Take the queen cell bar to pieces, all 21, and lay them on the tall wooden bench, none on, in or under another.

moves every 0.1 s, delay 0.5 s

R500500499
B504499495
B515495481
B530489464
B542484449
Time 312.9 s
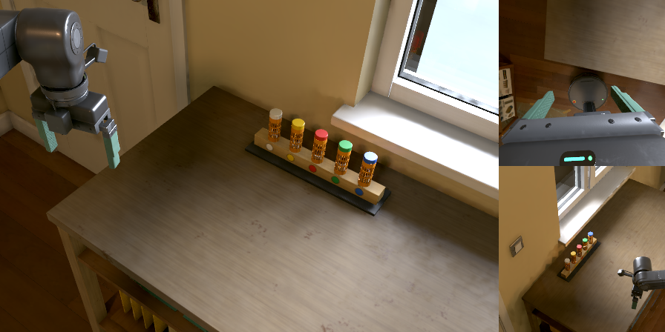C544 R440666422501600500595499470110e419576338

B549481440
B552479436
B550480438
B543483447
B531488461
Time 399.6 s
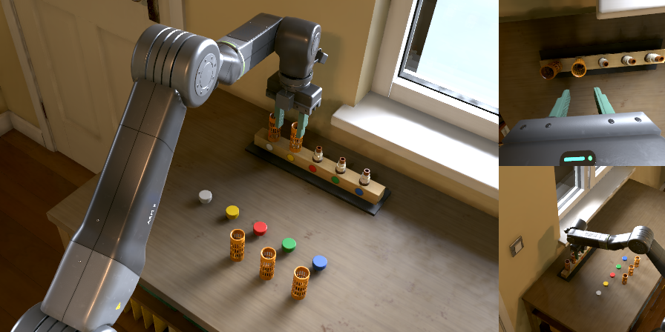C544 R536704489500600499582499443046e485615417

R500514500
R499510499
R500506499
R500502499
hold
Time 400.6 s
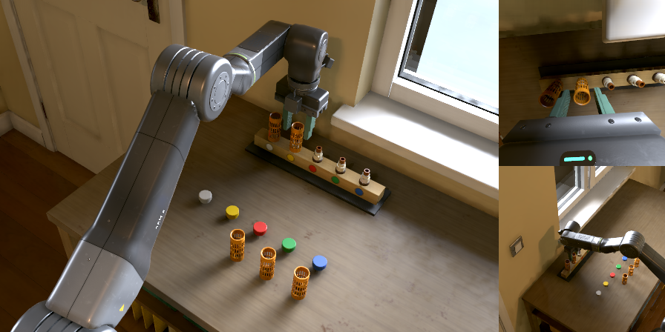C544 R541713496501600499582499443046e489626424

R500499499500500500495
hold
R500499499500500500495
hold
R500499499501500500495
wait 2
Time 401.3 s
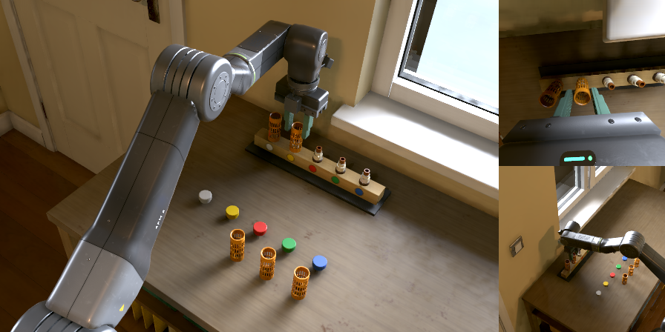C544 R541713496501600499582499443036e489626424

hold
R499498499500500500495
R499497499
R499496499
R500496499
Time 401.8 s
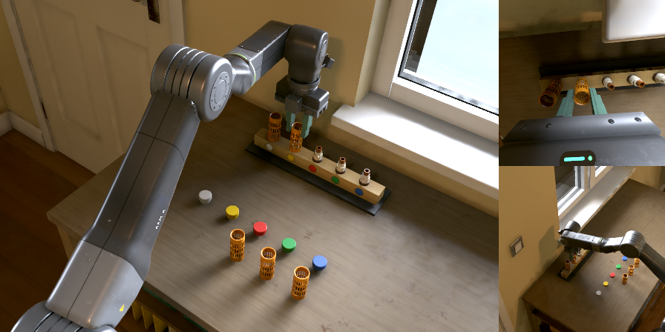C544 R541713496501600500582499443029e489626424

R500496499
R500495499
R499494499
R499494499
R500494499
R500493499
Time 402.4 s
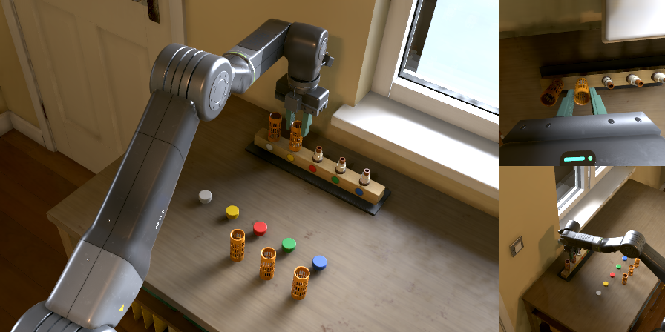C544 R541711496501600500582499443029e489626424

R500493499
R499494499
hold
hold
hold
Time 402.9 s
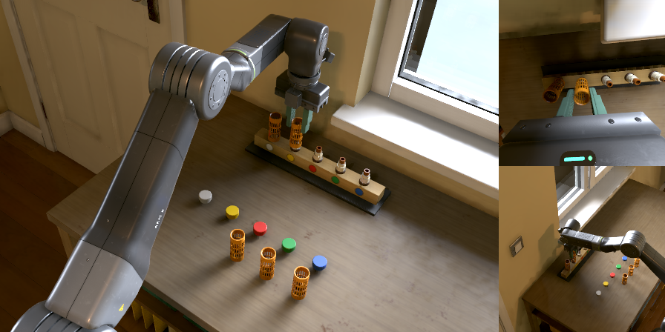C544 R541709496501600500582499443029e488625424

R500496499
R500491499
R500484498
R500480498
R497482495
R493488491
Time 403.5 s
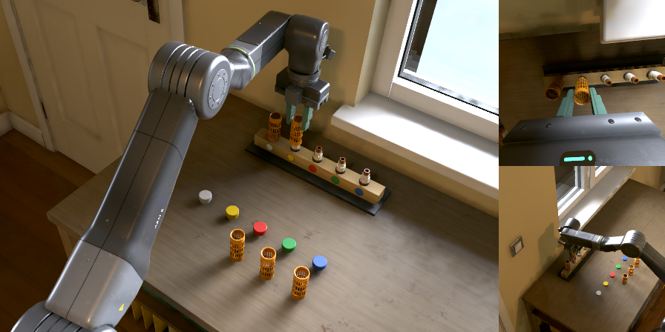C544 R540707496501600500582499443029e488624423

R488493484
R484497478
R479500471
R475503466
R474506464
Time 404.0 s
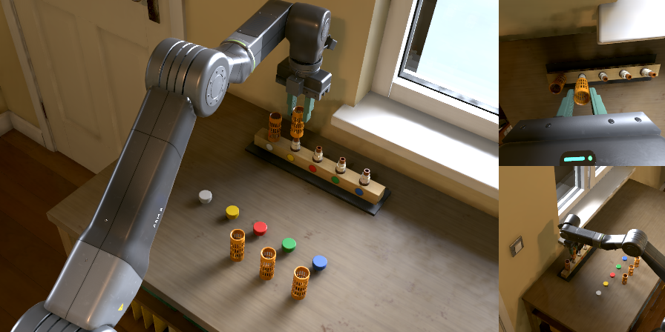C544 R540700496501600500582499443029e488622421

R474507464
R474509464
R473510463
R473511463
R473511464
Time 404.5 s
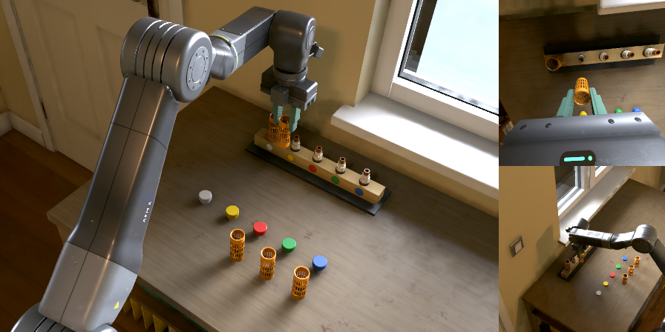C544 R530699483501600500582499443029e481607412

R473510464
R473510464
R474509464
R475508464
R476507467
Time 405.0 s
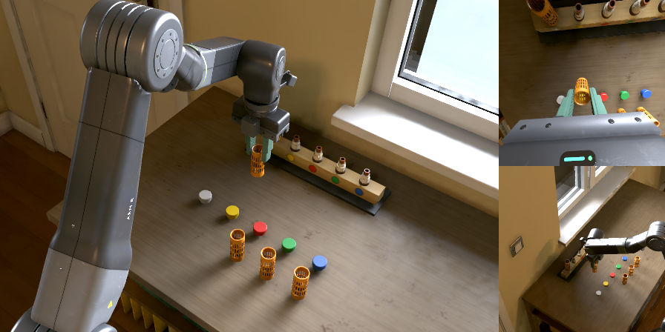C544 R516705464501600500582499443029e473595400

R479507470
R482510476
R486513482
R491516488
R495517492
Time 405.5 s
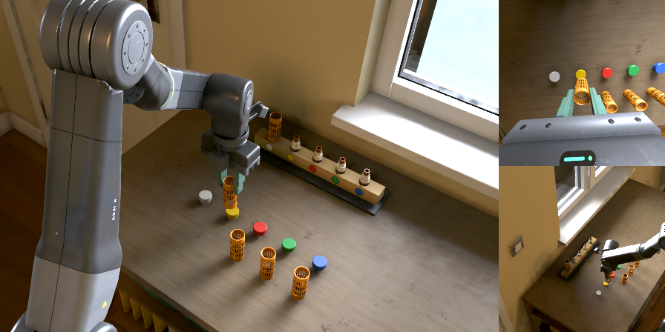C544 R502710446501600500582499443029e466587390

R497515496
R499511498
R500507499
R500504500
R500501500
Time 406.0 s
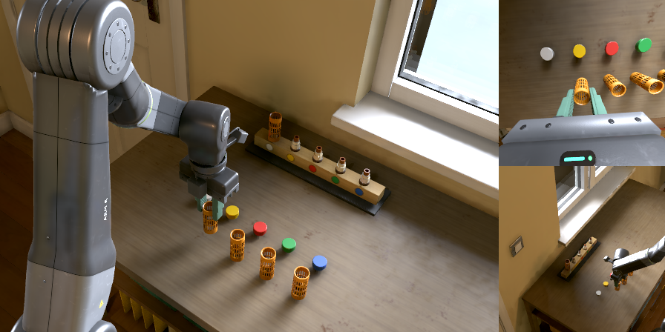C544 R493717434501600500582499443029e462585386

hold
hold
R500499499500500500517
hold
hold
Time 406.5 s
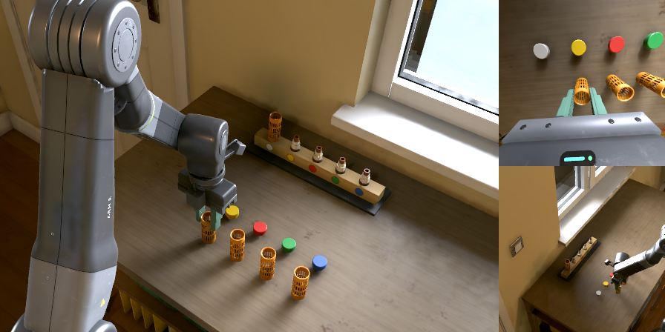C544 R492722434501600500582499443029e463587390

hold
hold
hold
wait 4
R500495499
R500490499
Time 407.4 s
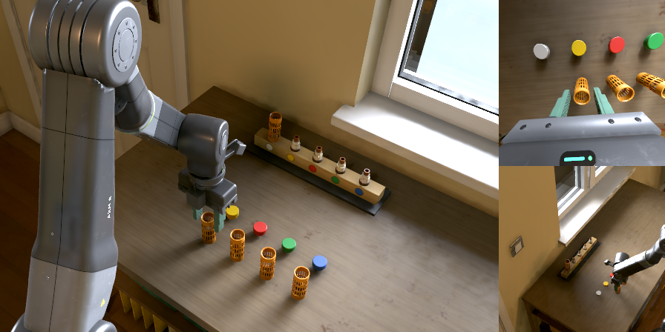C544 R492722434501600500582499443046e463587391

R500484499
R500479501
R502478504
R504481508
R507488516
R510493523
R514495531
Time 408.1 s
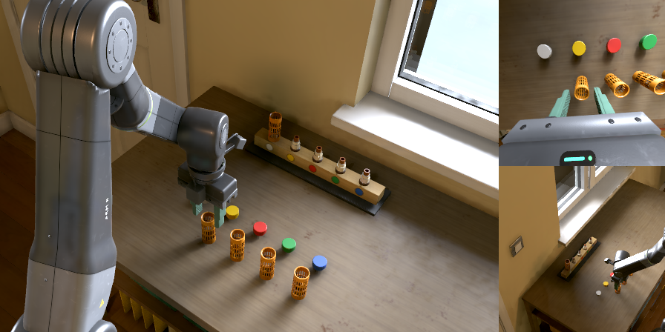C544 R492717434501600500582499443046e463585388

R517494537
R518494539
R518494540
R518494541
R518493542
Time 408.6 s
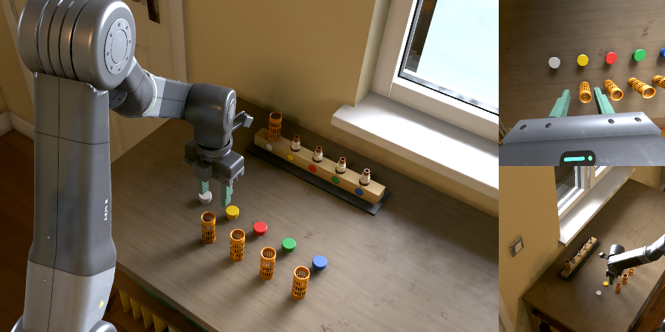C544 R496710442500600500582499443046e463584386

R519493541
R519494540
R520494540
R521494539
R520495537
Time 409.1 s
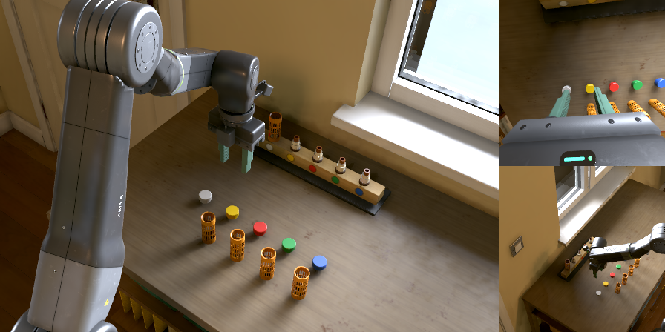C544 R506707464500600499582499443046e468592399

R518496536
R516498532
R515499528
R513500522
R511503517
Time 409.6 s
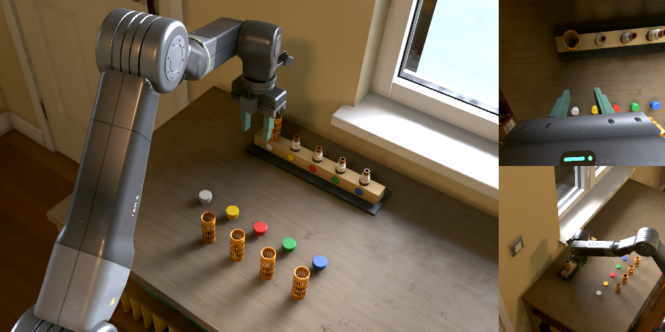C544 R518704486500600499582499443046e474605412

R508509512
R505514507
R502515503
R500514501
R500511500
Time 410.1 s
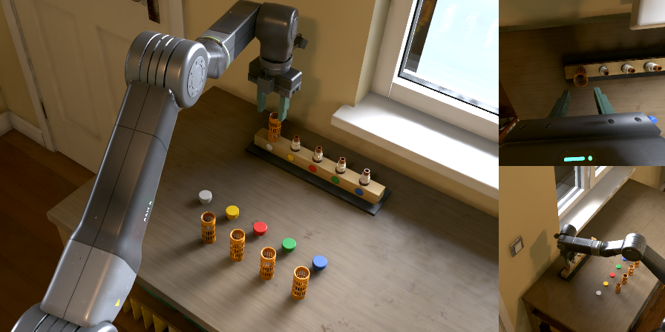C544 R526704502500600499582499443046e480620424

R500507499
hold
hold
hold
hold
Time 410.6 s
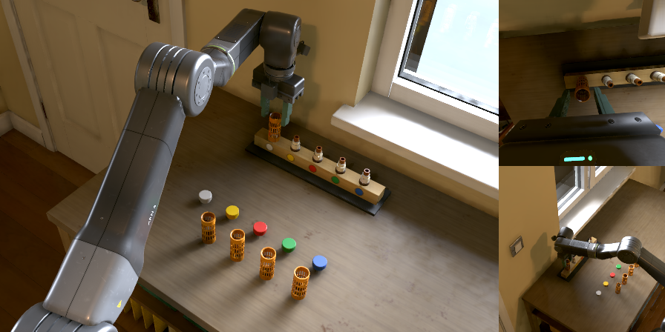C544 R528711505500600499582499443046e482628428

R501499498500500500495
hold
hold
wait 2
R500500499500500500495
hold
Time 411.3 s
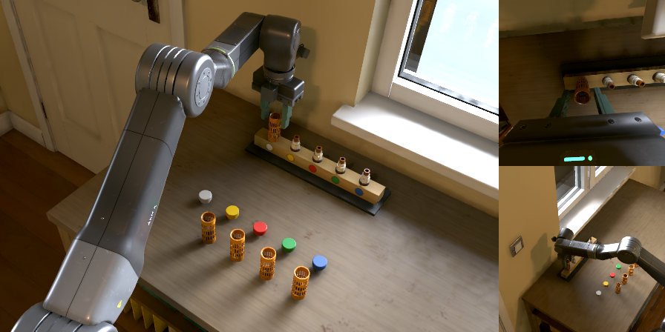C544 R528712505501600500582499443046e482628428

R500499499500500500495
hold
R499499499500500500495
hold
hold
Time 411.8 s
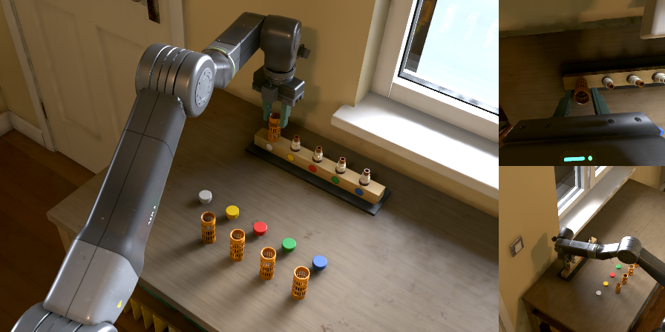C544 R528713505501600499582499443036e482628428

hold
R500499499501500500495
hold
hold
hold
R500498499
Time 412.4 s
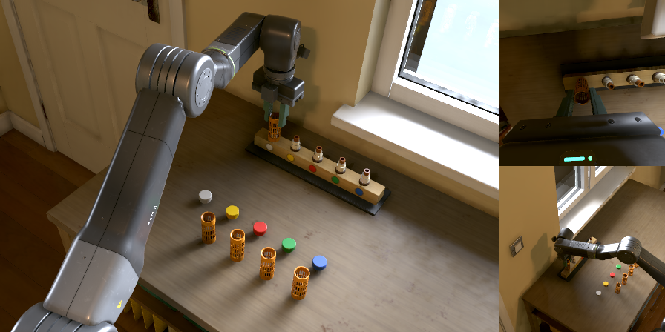C544 R528713505501600499582499443029e482629428

R500496499
R500495499
R500495499
R500495499
R500494498
R500494498
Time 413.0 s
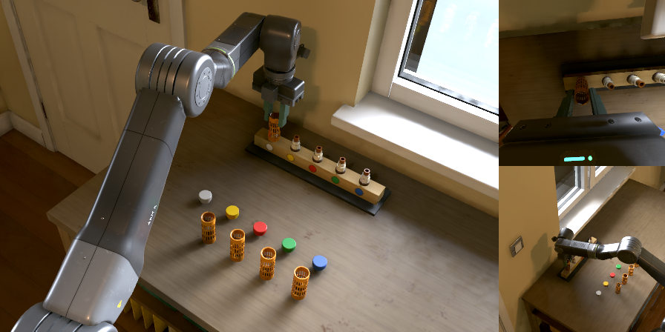C544 R528712505501600500582499443029e482628428

R500493499
R500492500
R500493499
R499495499
hold
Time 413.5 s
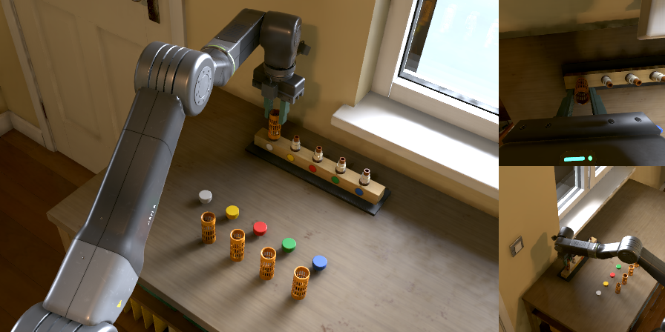C544 R528710505501600500582499443029e482627428

hold
R500500498
hold
R500498499
R500495499
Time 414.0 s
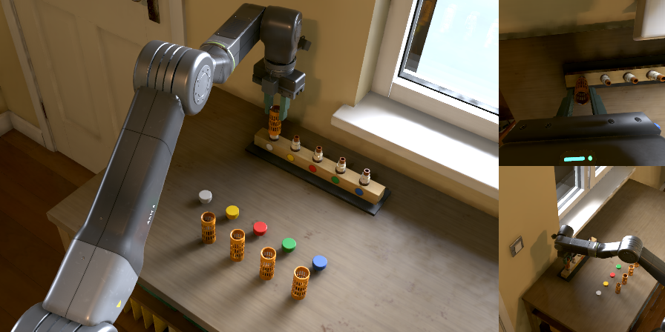C544 R528707505501600500582499443029e482626427

R500491499
R500485499
R499481498
R497483495
R494487491
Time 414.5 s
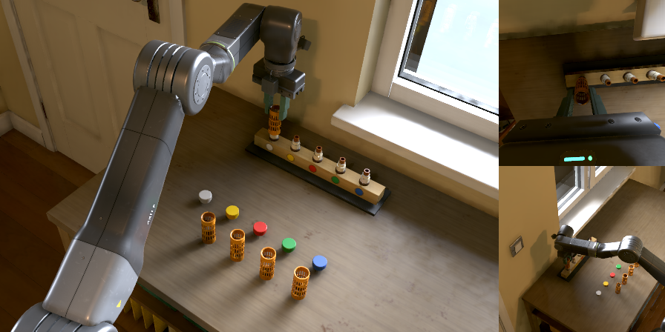C544 R528707505501600500582499443029e482626427

R490492485
R485497478
R478500472
R473502468
R472505466
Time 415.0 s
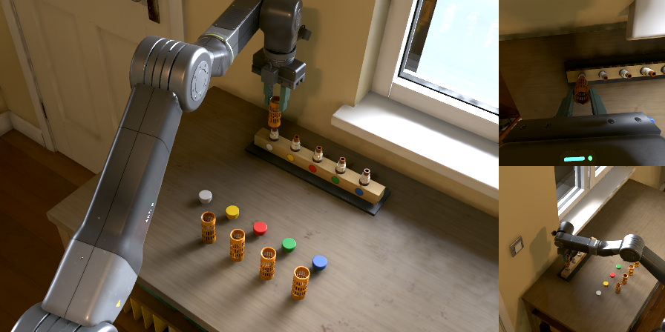C544 R527700504501600500582499443029e481624426

R472507464
R472509464
R472510464
R472510465499500500500
R471510465
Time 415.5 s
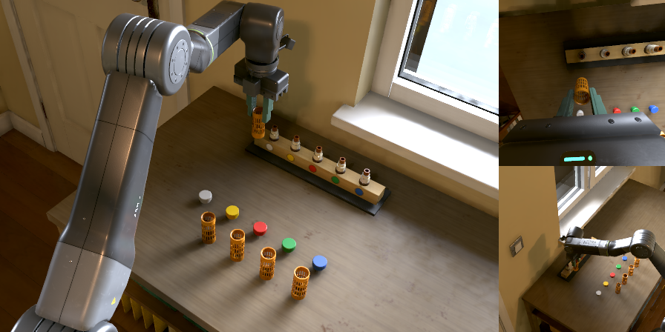C544 R516699491501600500582499443029e475609416

R472510465
R473510464
R473510464
R473510465
R475509468
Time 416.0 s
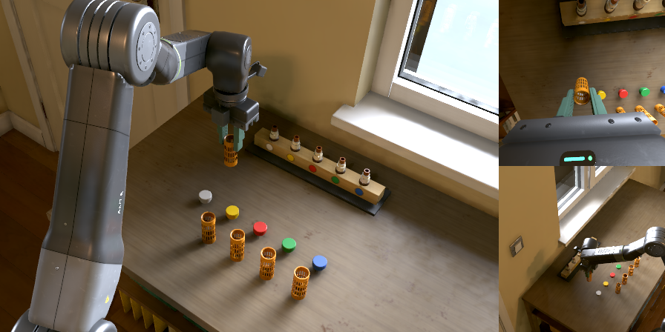C544 R501705473501600500582499443029e466596404

R477508472
R481511477
R485514482
R490517488
R494517492
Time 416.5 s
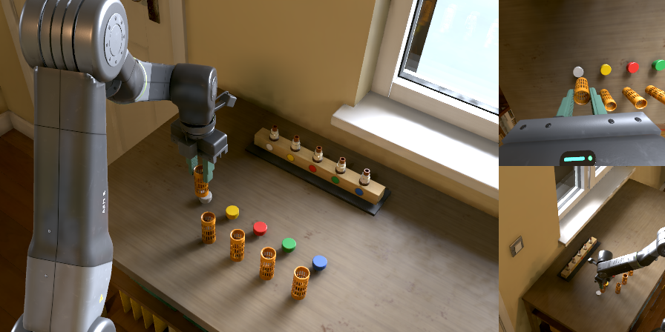C544 R486711454501600500582499443029e459588394

R497515496
R499510498
R500506499
R500503499
hold
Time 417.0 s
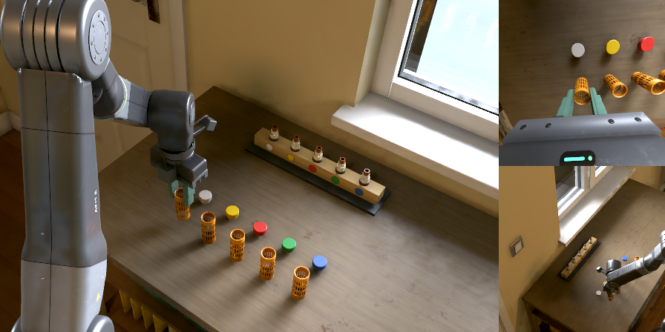C544 R477718445501600499582499443029e455587392

hold
R500500499500500500517
hold
hold
hold
hold
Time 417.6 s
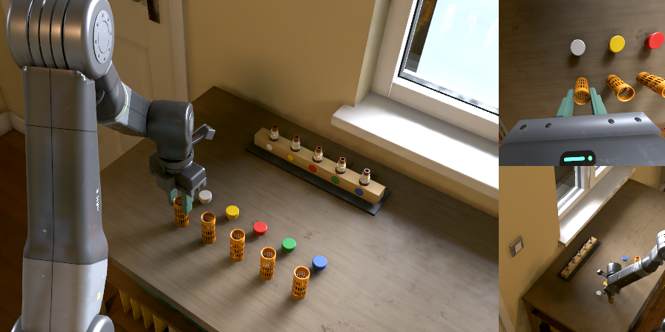C544 R477723445501600499582499443029e455588395

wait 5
R501500499
hold
hold
hold
R500495499
R500490499
R500483499
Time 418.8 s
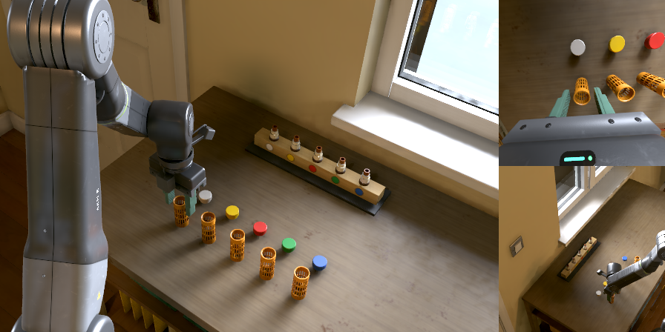C544 R477723445501600499582499443046e455589395

R500477500
R502476501
R505481503
R509487509
R513493515
R518498521
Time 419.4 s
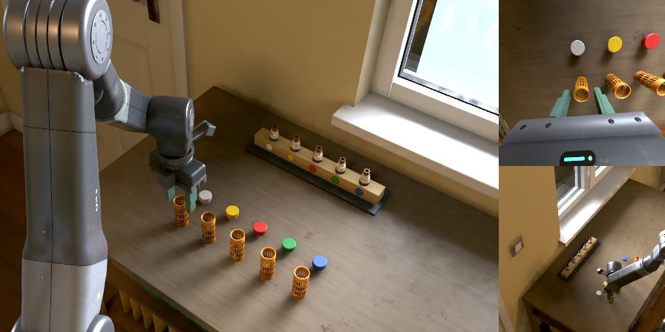C544 R477719445501600499582499443046e455587392

R523500527500500500495
R526499532
R528499534
R529500534
R530501533
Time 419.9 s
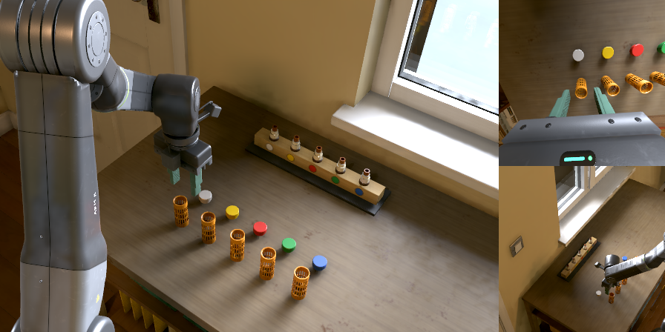C544 R481710449501600499582499443046e456585389

R530501533501500500495
R530500534
R530499534501500500495
R530499533
R529499532
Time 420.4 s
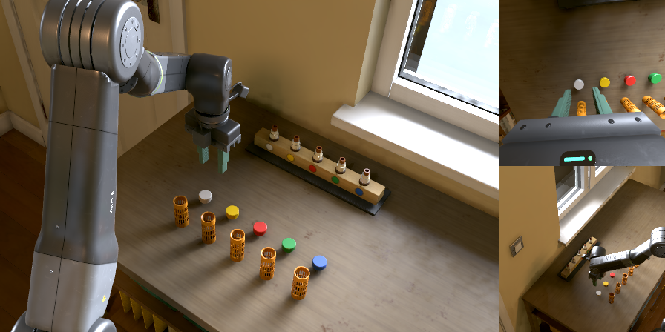C544 R495710466501600499582499443041e463593401

R528500532
R525500531
R523500528
R518499523
R514499518
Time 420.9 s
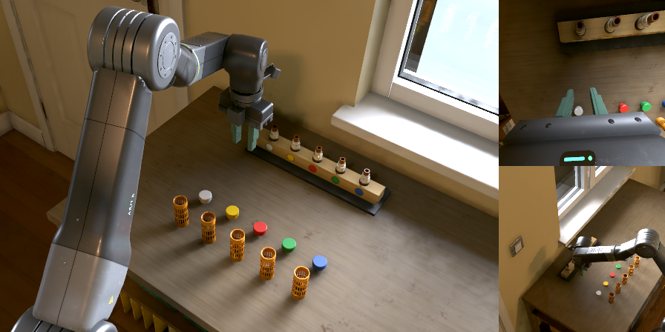C544 R512711484500600499582500443031e473606414

R510503513
R507510509
R504514505
R501515502
R500511500
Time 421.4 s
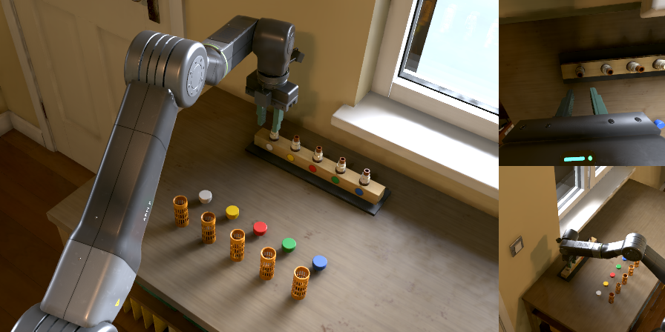C544 R525711500500600499582500443031e480621424

R500507499
hold
hold
hold
R499499499
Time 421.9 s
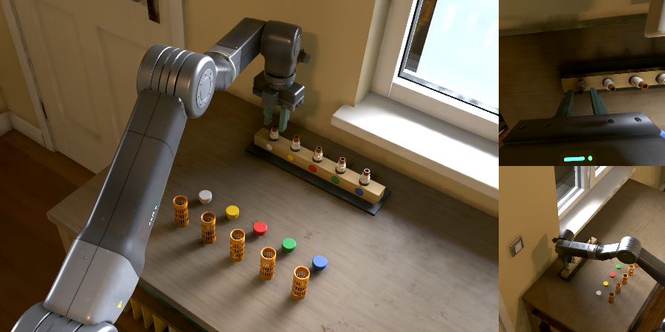C544 R528716505500600500582500443031e483629429

R499499499500500499496
hold
R499499499500500500500
R500500499500500500496
hold
R500499499500500500496
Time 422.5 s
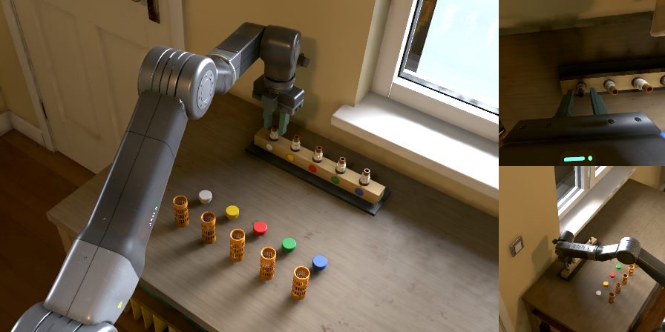C544 R528718505500600500582500443031e483630429

hold
R500499498500500500496
hold
R500499499500500500496
hold
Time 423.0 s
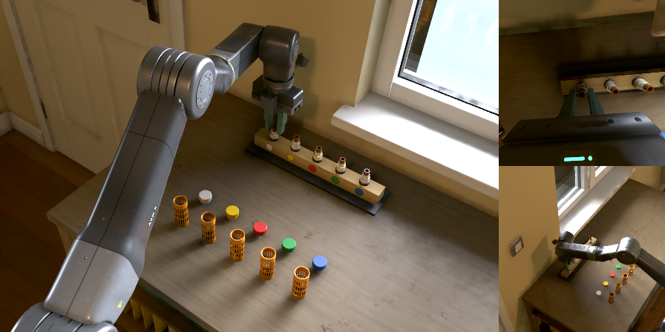C544 R528719505501600500582499443023e482630429

R500499499500500500497
hold
hold
hold
hold
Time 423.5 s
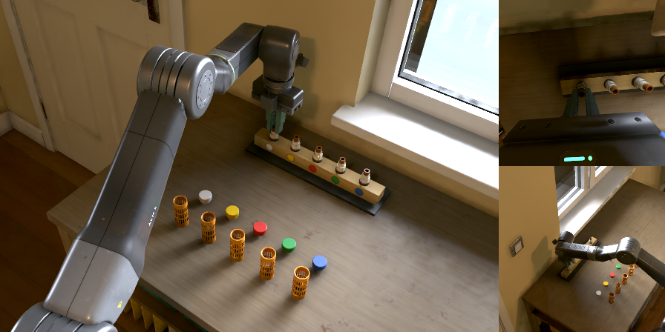C544 R528718505501600499582499443012e482630429

R500498499
R500497499
R500496499
R500495499
R500495499
R500494499
R500494499
R500494499
R500494499
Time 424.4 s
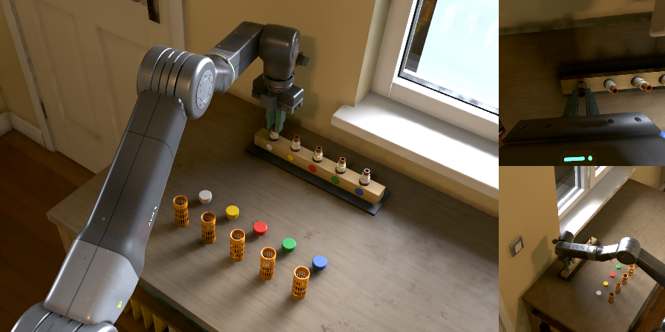C544 R528718505501600499582499443012e482630429

R500495499
R500497499
hold
hold
R499497498
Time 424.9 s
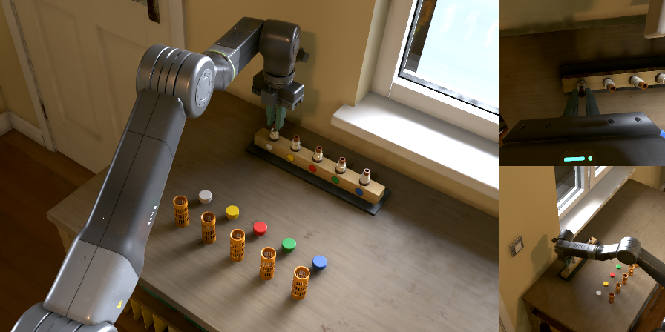C544 R528715505501600499582499443012e482629429

R498494496
R494494492
R489496488
R483498482
R478500477
R473504471
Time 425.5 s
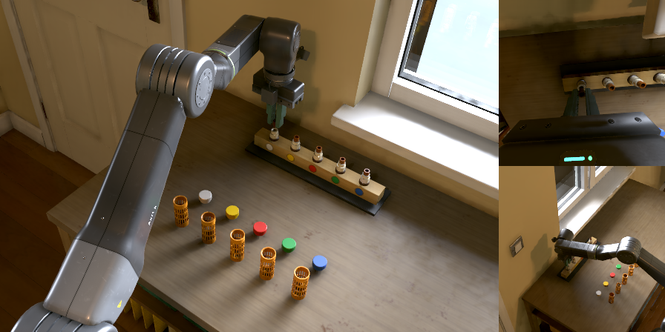C544 R528714505501600499582499443012e482629428

R470509468
R470513467
R471516469
R474517471
R476516473
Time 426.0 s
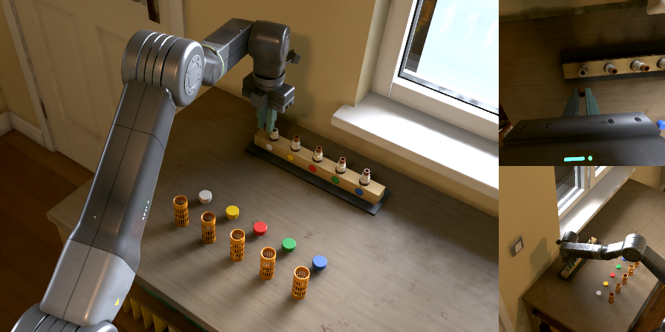C544 R521713498501600499582499443012e478618423

R480515477
R484516482
R489517487
R494517492
R498514496
